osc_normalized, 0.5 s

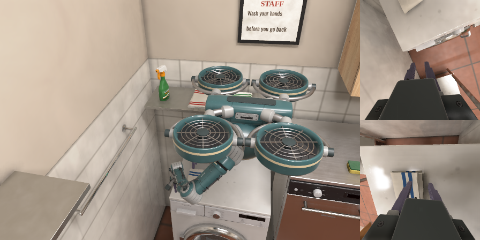R 278 -223 905, 2 22 -98, -7 -97 -22, 44. L 299 93 986, 6 -18 -98, -95 30 -11, 24. Camera -40 1141 2225, 23 -79 -56, -97 -25 -5

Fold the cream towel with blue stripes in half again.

[0.060, 0.157, -0.050, -0.276, 0.062, -0.268, 0.49, 0.000, 0.000, 0.000, 0.000, 0.000, 0.000, 0.39]
